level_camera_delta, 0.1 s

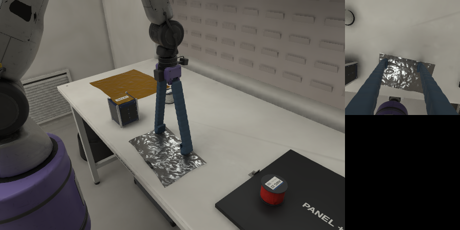R -37 605 813, -1 100 0, 60 0 -80, 150. Camera 626, -3 52 85, 100 6 0

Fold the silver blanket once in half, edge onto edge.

R512497510500500499500
